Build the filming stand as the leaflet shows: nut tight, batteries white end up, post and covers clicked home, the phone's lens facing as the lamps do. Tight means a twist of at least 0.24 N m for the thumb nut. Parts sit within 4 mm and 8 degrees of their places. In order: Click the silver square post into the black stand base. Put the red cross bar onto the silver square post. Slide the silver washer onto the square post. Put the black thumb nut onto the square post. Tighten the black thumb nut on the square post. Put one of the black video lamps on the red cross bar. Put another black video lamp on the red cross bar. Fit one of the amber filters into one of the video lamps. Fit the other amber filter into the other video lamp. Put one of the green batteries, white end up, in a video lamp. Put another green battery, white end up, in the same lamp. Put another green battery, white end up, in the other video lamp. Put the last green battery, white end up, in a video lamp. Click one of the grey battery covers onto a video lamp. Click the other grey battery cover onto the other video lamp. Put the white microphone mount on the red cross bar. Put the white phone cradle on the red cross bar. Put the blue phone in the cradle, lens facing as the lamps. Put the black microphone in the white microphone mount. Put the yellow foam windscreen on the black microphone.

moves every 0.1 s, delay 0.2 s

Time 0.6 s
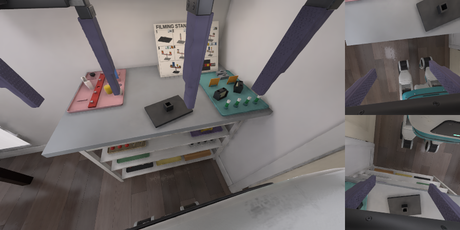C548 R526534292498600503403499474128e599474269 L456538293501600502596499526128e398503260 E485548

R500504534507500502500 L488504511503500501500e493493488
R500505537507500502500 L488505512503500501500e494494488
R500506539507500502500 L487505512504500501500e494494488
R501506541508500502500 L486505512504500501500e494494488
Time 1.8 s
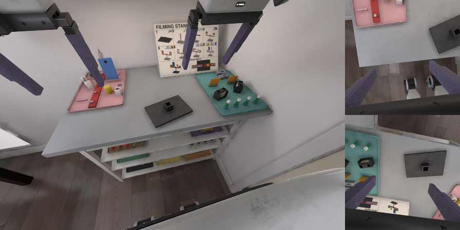C548 R529542344490593534403500474128e600484282 L438544310496598517597499526128e390500250 E485548

R503505546509500502500 L484506515504500501500
R502505545509500502500 L484505515504500501500
R503505545509500503500 L484504514504499501500
R503504544509500503500e498511512 L484504514504499501500
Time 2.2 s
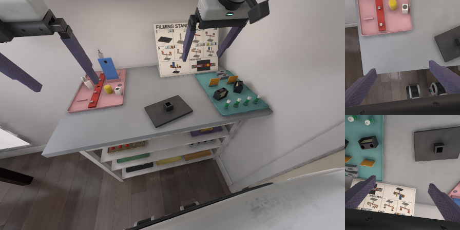C548 R530544364487588546403500474128e599487287 L431546317495597523597499526128e388503249 E485548

R502505542509500502500 L485504514504500501500
R501505540509500502500 L486504514504500501500
R500504540509500502500 L486504513504500502500
R501504540509500503500 L488504513504500501500
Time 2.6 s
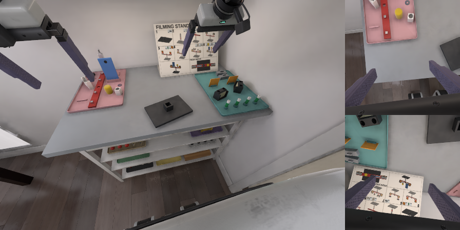C548 R531547383484581557403500474128e597492293 L424548323494596529597499526128e385505248 E485548

R501504541508500503500 L488505513504500501500
R501504540508500502500e490514514 L488505513504500501500
R500504537508500502500 L489504513503500501500e499501498
R500504534507500502500 L490503512503500501500
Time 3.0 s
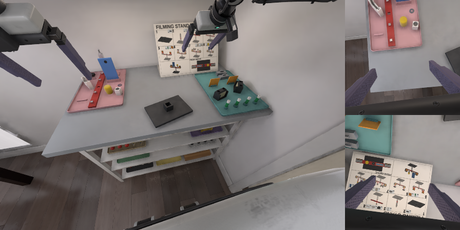C548 R532549401482573566404500474128e593496298 L418550329492594534597499526128e384508247 E485548

R500503532506500502500 L490501511503500501500
R499502530506500502500 L489503510503500501500e497508501
R499501527506501502500 L490504509
R500501518505501501500 L493503505502500500500
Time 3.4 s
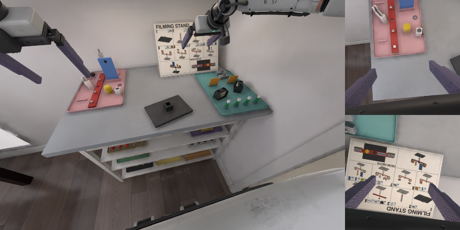C548 R532550416480566573404500474128e588501304 L414551334491592538597499526128e383508247 E485548

R500500507 L497501502
R500499501
hold
hold
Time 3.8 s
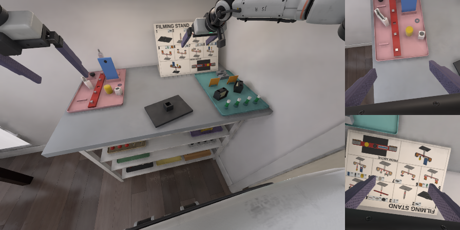C548 R532551422480562576403500474128e584504307 L411552336491591540597498526128e382511247 E485548

hold
R501499487498501500500
R502499475496503500500
R502499469495504500500e513487488
R501500467495504499500
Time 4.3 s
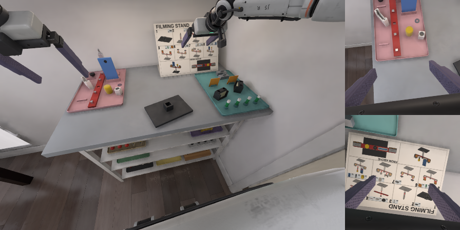C548 R532550418481563575403500476128e586503306 L411552336491591540597499526128e382511247 E485548

R502500464495504499500
R503499461494505499500
R503499460493505499500
R502500460493505499500e512494489
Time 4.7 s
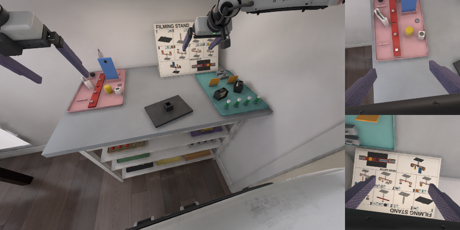C548 R533550403486568572402499482128e591497300 L411552336491591540597498526128e382511247 E485548

R502500460493506499500e513500492
R501499460493506499500
R501498461492506499500
R501498462492506499500
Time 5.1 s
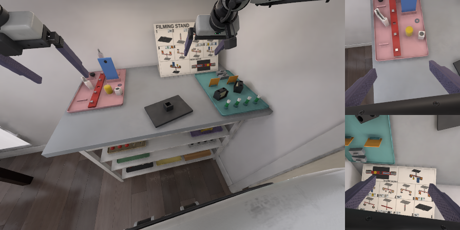C548 R534550385493575566400499491128e596493294 L411552336491591540597498526128e382511247 E485548

R501499464492507500500e501492493
R500500466492509501500e501498498
R499500468492511502500e500501501
R499501469492512503500
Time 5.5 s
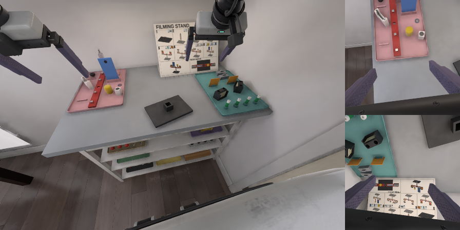C548 R535549369500581558400499501128e598489290 L411552336491591540597498526128e382511247 E485548

R499500471492513504500
R499500472492513504500
R498501473492513503500e495496499
R498501474493514503500e497501503
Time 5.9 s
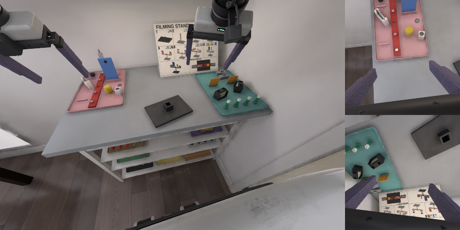C548 R535549356505588548402495521128e597488289 L411552336491591540597499526128e382511247 E485548

R499501474493514504500e499503504
R499501473492513504500
R499500474493512503500
R499499476493512503500
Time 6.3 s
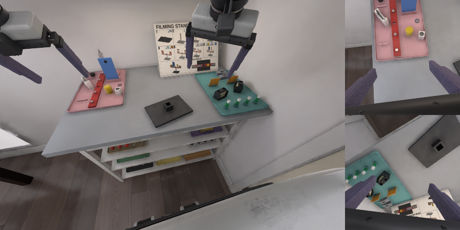C548 R534549344509593537409493541128e596487289 L411552336491591540597499526128e382511247 E485548

R499500478493512504500e499499499
R498500479493512503500
R497500481494512503500
R497499484494511503500
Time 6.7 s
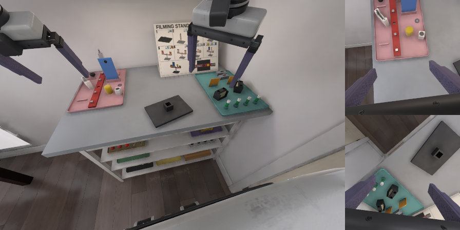C548 R534549333510596525419493558128e596486288 L411552336491591540597499526128e382511247 E485548

R498499486494511503500
R498500488494510503500
R497500490495509503500
R497499492495509503500
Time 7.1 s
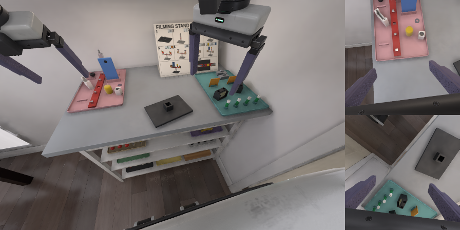C548 R533549326509598515431496572128e595485287 L411552336491591540597499526128e382511247 E485548

R498499493496508502500
R498500494496507502500
R498500496
R500500499499502500500
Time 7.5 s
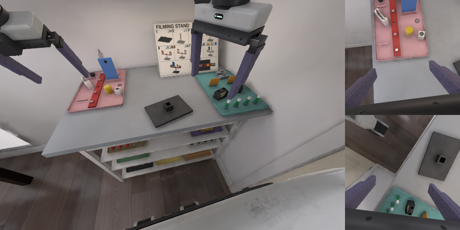C548 R532549322507599507441499580128e594484287 L411552336491591540597499526128e382511247 E485548

R500500500e500502503
R500500500500500500500
hold
B500500501
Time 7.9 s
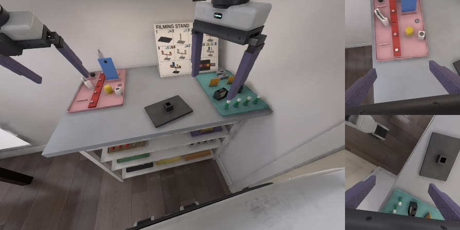C548 R531549322507600505443500582128e594485288 L411552336491591540597498526128e382511247 E485548

B501500507
B502500519
R499500500 L499500500 B503500534
R498500500 L498500499 B504500547
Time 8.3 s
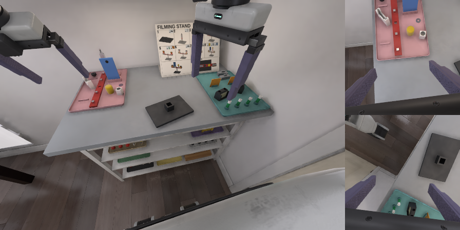C548 R531549322506600505443499582128e595485287 L411552336491591540597499526128e382511248 E485548

B505500557
B506501564
L500500500 B507501570
R499500500 B507500572
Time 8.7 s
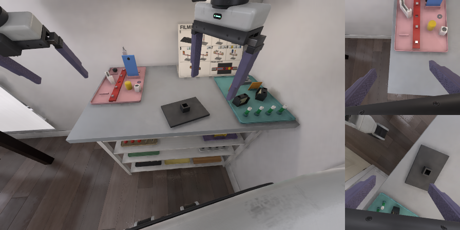C548 R531549322507600505443499582128e596485286 L411552336491591540597499526128e383511249 E485548

R499500500500499500500 B506500572
B506500569
L500500499 B506501563
B505501554
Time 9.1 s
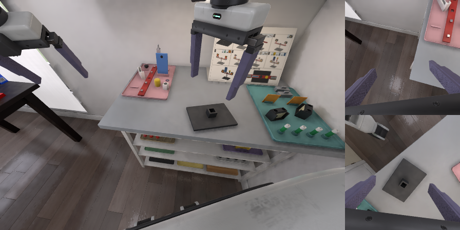C548 R531549322507600505442500582128e596485286 L411552336491591540597498526128e383511249 E485548

R501500500 B504500543
L501500500 B503500530
R502500500 L502500501 B501500517
R501500500500501500500 L502500501 B503500505
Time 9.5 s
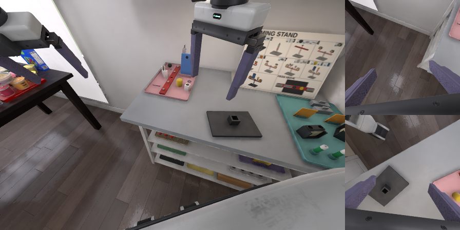C548 R531549322507600505442500582128e594485288 L411552336491591540597498526128e382511246 E485548

B513500500
B528500499
B542500500
B552500500
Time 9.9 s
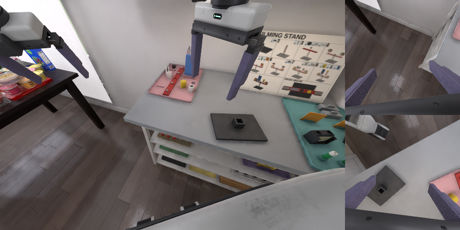C548 R531549322507600506443499582128e594485288 L411552336491591541597498526128e382511246 E485548

B556500500
L500500501 B556500500
B551500501
B541500501
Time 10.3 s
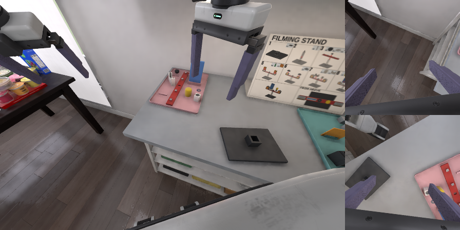C548 R531549322507600505443500582128e595485285 L411552336491591540597499526128e383511244 E485548

B528500500
R501499498 B514500500
B503500497
B498500491
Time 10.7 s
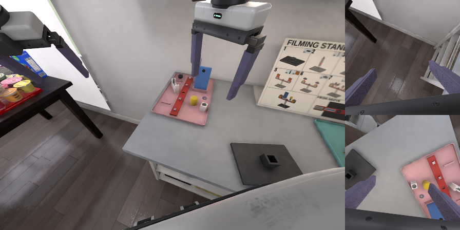C548 R531549322507600505443500582128e594485287 L411552336491591540597499526128e383511246 E485548

B498500482
B500500474
B501500465
R501500500 L501500501 B501500458
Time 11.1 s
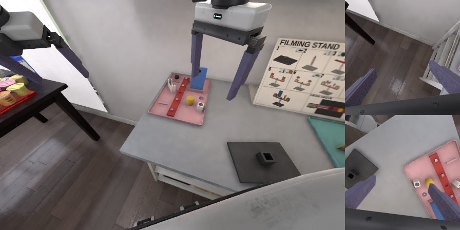C548 R531549322507600505443500582128e593485289 L411552336491591540597498526128e382511246 E485548

B501500451
L501500500 B500500445
B500500438
B500500433
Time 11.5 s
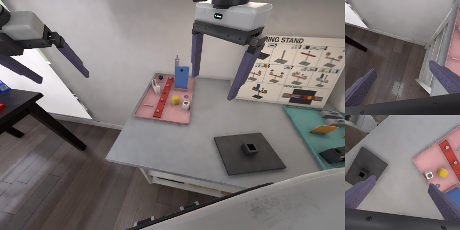C548 R532549322507600505443500582128e593485290 L412552336491591540597498526128e382511244 E485548

R501500500 B500500429
B500500426
L501500500 B500500422
B500500420
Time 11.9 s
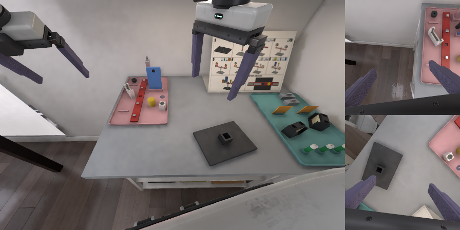C548 R532549322507600505443500582128e592485290 L412552336491591540597499526128e382511243 E485548

B500500419
B500500420
B500500420
B500500421
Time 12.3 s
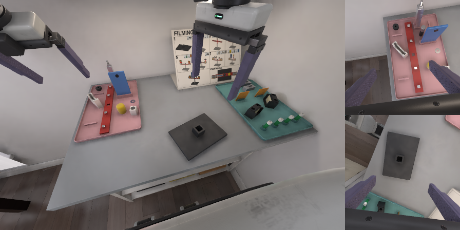C548 R532549322507600505443500582128e592485291 L412552336491591540597499526128e382511243 E485548

B500500424
B500500428
B500500432
B500500437
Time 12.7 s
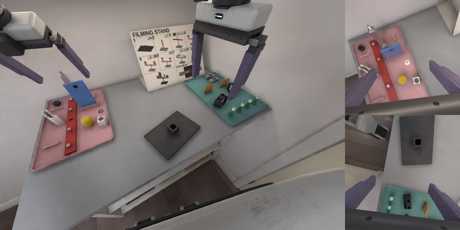C548 R532549322507600505443500582128e592485290 L412552336491591540597499526128e382511244 E485548

L499500500 B500500442
B500500448
B500500456
R499500500 B500500463
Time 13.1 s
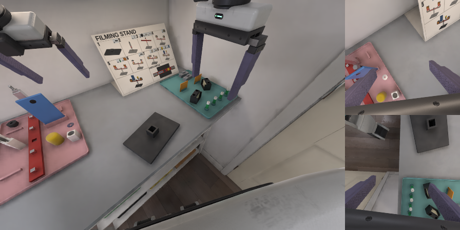C548 R532549322507600505443500582128e593485290 L412552336491591540597499526128e382511245 E485548

B500500471
L499500499 B500500479
B500500487
R499500500 L499499499500500500500
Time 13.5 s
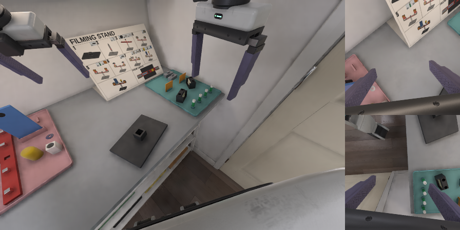C548 R531549322507600505443500582128e594485289 L412552336490591540597499526128e382511246 E485548

hold
hold
hold
hold
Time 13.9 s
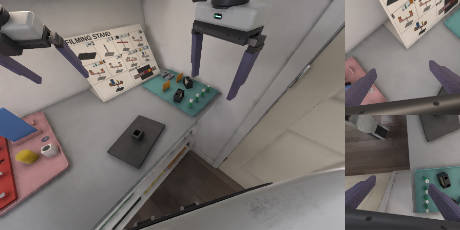C548 R531549322507600505443500582128e594485288 L411552336490591540597499526128e382511247 E485548

hold
R502499501500501500500
R506498502501503500500
R510497502501505500500
R513496502502507500500e507497492
R516495503502509500500
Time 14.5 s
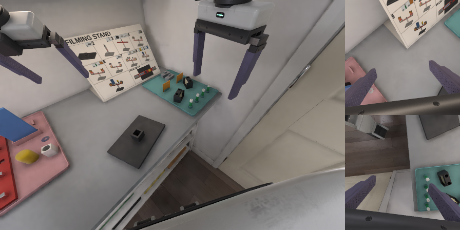C548 R533548322507600506446499584128e595485288 L411552336491591540597499526128e382511247 E485548

R519493504502511500500e510496487
R523493504503513500500
R526492503503515500500e514498483
R529492502503516501500
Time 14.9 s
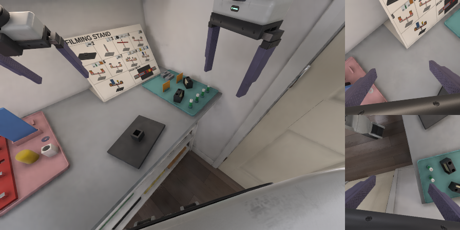C548 R541546324508599508459496591128e599484283 L411552336491591540597499526128e382511247 E485548

R531492501503517501500e518499480
R533493499502519502500e518499478
R533494497502520503500
R533495496502521504500e520507476
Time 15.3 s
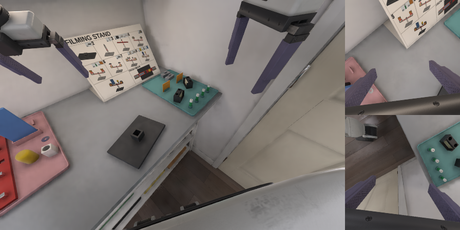C548 R554543324508599510483491598128e607484275 L411552336491591540597499526128e382511247 E485548

R534497494502522504500e520507474
R533499491501522505500e521511476
R531503490500522506500e521514477
R528506489499522507500
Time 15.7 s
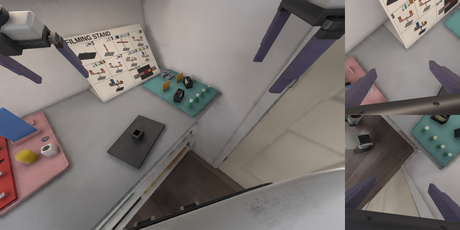C548 R568541322504599511517489598128e616487265 L411552336491591540597499526128e382511247 E485548

R524508488498521508500e520521481
R520511487497520509500e518521482
R515513487496520509500
R510515488495519510500e515527489
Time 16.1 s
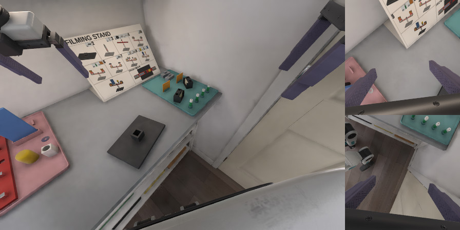C548 R580544317494599509549495587128e626496255 L411552336491591540597499526128e382511247 E485548

R505517488494517510500
R500518488493515509500e511530497
R494518490492513509500e510530502
R490517491492511509500e508530506
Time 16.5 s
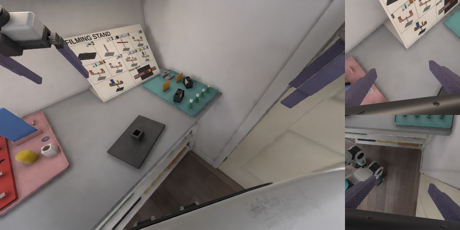C548 R583552311479598504573513567128e635512249 L411552336491591540597499526128e382511247 E485548

R486516491492510508500e505529509
R482515492491508506500e503528514
R479513492491506505500e500526518
R477511493491505503500e499523520
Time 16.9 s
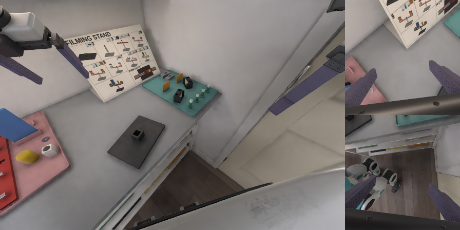C548 R578558307468595498579528554128e637522251 L411552336491591540597499526128e382511247 E485548

R477510493492504502500
R477507493493503501500
R477506492493502499500e493514525
R478504493493501497500e491509527 Le500498500
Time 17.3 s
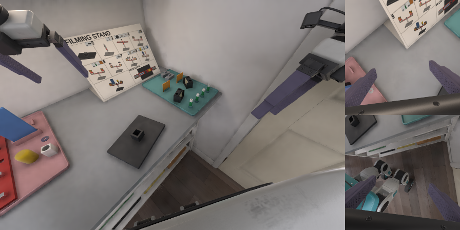C548 R568562304463592488581538544128e637531259 L411551336490591540597499526128e383511247 E485548

R480503493494501496500
R481502492495501493500e489498526 Le500501499
R484501493497501493500
R487500493498501492500e490492519 Le500501500
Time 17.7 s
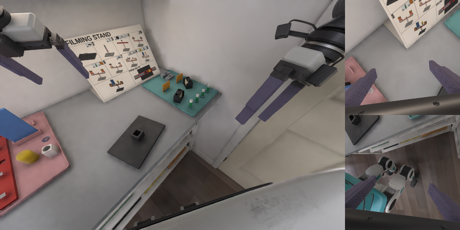C548 R558565301468592480584538538128e633536270 L411552336490591540597499526128e382511247 E485548

R489501493498501492500
R492500495499502492500e490489515
R494500495500502491500e491486513
R496499496501502491500e491485511
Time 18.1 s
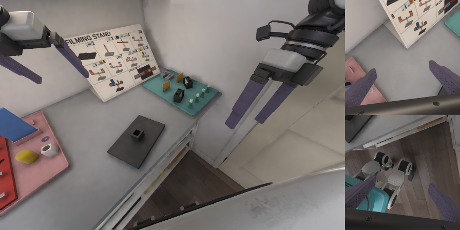C548 R553565298481595477590527535128e627532281 L411552336490591540597499526128e382511247 E485548

R498499497501503492500
R499499498501503492500e492487508
R500499497501502492500
R501499498502502493500e494487505
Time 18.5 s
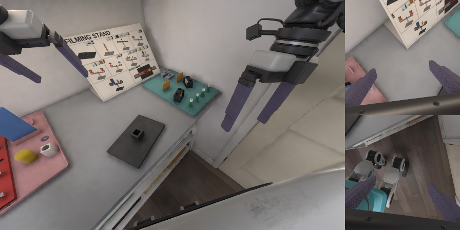C548 R552564296491597479594515532128e624526285 L411551336490591540597499526128e383511247 E485548

R501499499502502494500
R501499499502502495500e496490502
R502500499501502496500
R501499500501502497500
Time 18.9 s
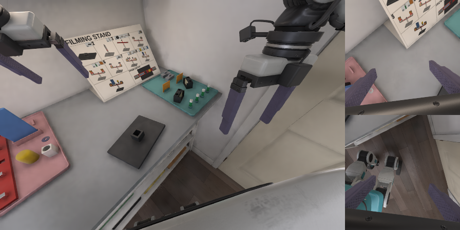C548 R552564296501598482596504529128e621521288 L411552336490591540597499526128e382511247 E485548

R501499500501501498500
hold
hold
hold
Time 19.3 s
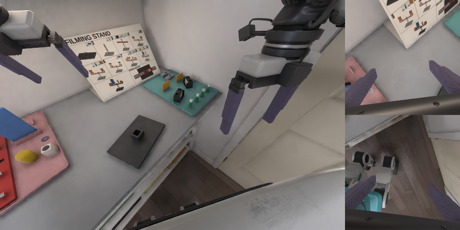C548 R552564295505599484596500527128e620519288 L411552336491591540597499526128e383511247 E485548

R500498500e500494499 L500498500e500497500
R500491500e500487499 L500491500e500491500
R500483500e500482500 L500483500e500484500
R500477500e499479501 L500477500e500479500
R500474500e499476501 L500474500e501476500
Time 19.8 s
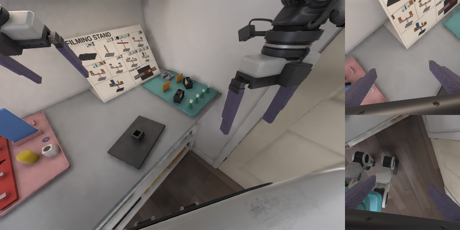C548 R552564296505599484596500527128e620518288 L411552336491591540597499526128e383511247 E485548

R500475500e499476501 L500475500e501476500
R500477500e499477501 L500477500e500478500
R500479500e499478500 L500479500e500479500
R500483500e500480500 L500483500e499481499
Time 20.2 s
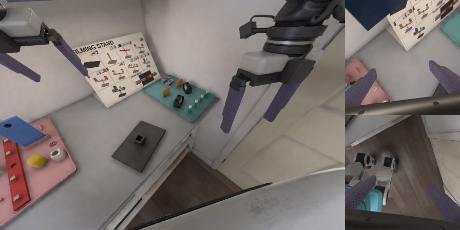C548 R552562296505599484596500527128e619518288 L411550336491591540597499526128e383510247 E485548

R500491500e501487500 L500491500e499487499
hold
hold
hold
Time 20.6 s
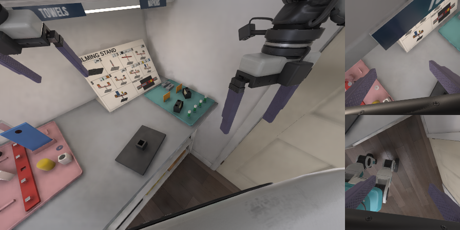C548 R552564296505599484596500527128e620518288 L411552336491591540597499526128e382511247 E485548

hold
hold
hold
B501500498
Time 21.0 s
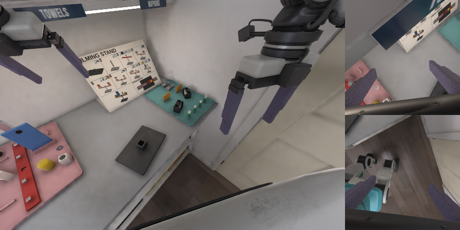C548 R552564296505599484596500527128e620518288 L411552336491591540597499526128e382511247 E485548

B502500496
L500500500 B503500495
B504500494
B505500493
